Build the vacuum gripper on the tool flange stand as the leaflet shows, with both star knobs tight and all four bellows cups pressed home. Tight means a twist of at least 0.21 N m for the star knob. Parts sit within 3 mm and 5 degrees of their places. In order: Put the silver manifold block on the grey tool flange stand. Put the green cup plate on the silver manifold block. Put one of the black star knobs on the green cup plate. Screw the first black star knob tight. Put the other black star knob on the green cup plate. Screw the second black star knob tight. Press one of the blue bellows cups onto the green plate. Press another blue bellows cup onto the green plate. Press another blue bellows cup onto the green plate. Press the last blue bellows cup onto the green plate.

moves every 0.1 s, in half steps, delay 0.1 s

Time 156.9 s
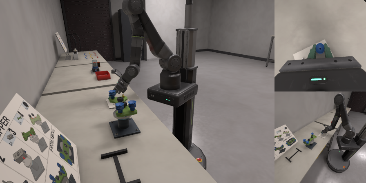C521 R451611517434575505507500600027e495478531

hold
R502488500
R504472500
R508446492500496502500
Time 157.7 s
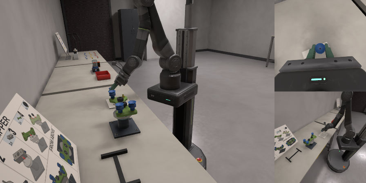C521 R455593511433574498497500600030e519464537

R548438426498476500500
R552446421498476500500
R555452417500476500500
R555458415500476500500
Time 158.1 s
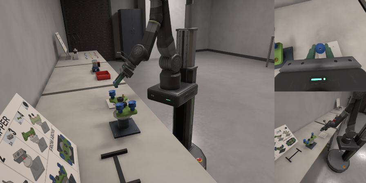C521 R466580494435574486479500598031e536460539

R557462415500476500500
R557468415500476500500
R557474415500476500500
R554484419498480500500
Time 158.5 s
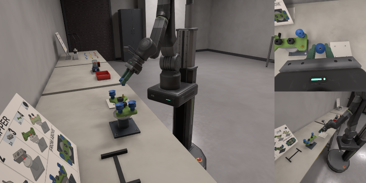C521 R478573475438574474461499592031e544459539

R548496430498486500500
R528508457
R511518483
R502514496
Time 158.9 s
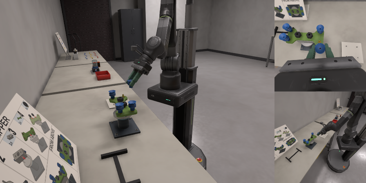C521 R487573462440574469454500589031e544460533

hold
hold
hold
hold
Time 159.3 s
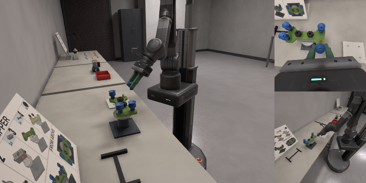C521 R487574462440574469454500589031e543460532

R498500502
hold
R500500502
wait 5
R490500497
R478500491
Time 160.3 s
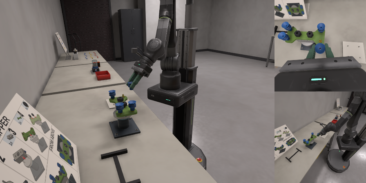C521 R486574462440574469454500589031e543460532

R461502482
R451502477
R461508480
R479512489500500500500
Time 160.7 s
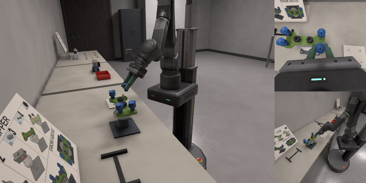C521 R478575458441574469454500589031e538462527

R492514498
R498512500
R502512502
R502512502
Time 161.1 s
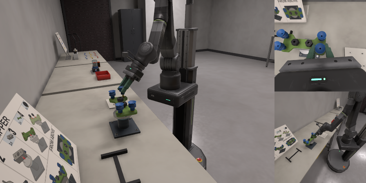C521 R476578457441574469454500589031e536463524

R500514502
R500516502
R500516502
R500518502
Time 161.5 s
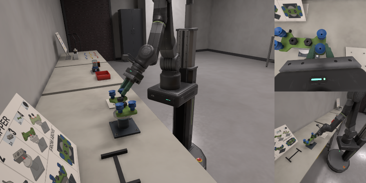C521 R476581457440574469454500589031e534464522

hold
hold
R500512502
R500506502
R500502502
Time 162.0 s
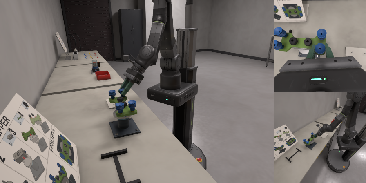C521 R476581457440574468454501589031e534464523

R500496502
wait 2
R500498502
R500500502502500500512
hold
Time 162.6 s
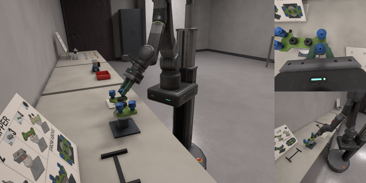C521 R476581457441574469454501589031e534464523

hold
hold
hold
hold
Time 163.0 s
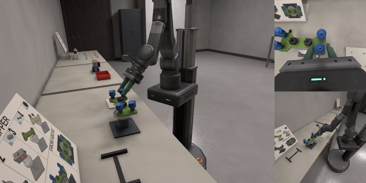C521 R476581457441574469454500589043e534464523

hold
R500488502
R502472502
R506448502
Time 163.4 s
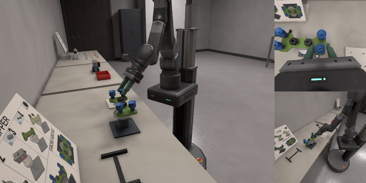C521 R476578457441574469454500589043e536463524

R512432507500500500527
R533424518
R553426529
R562440535
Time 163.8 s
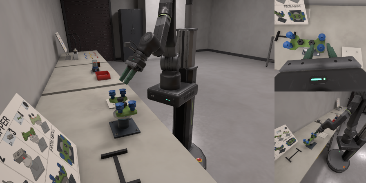C521 R483562460441574469453500588066e547458539

R562458535
R547474527
R527488517
R512496507
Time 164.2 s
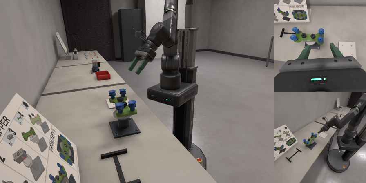C521 R493556466441574469454500589070e552457552

hold
R500500500
hold
hold
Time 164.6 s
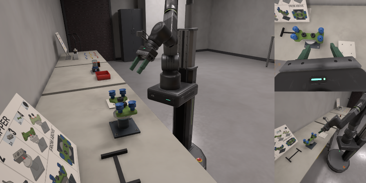C521 R494556466441574469454500589070e552457552

hold
hold
hold
hold
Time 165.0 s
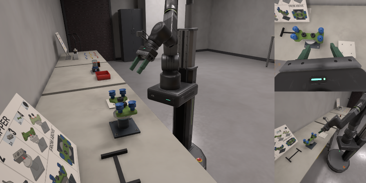C521 R494556466441574469454500589070e552457552

hold
hold
hold
hold
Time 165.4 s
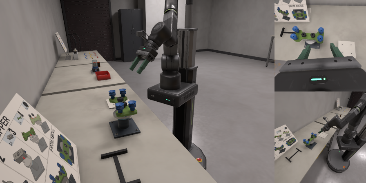C521 R494556466441574469454500589070e552457552

done
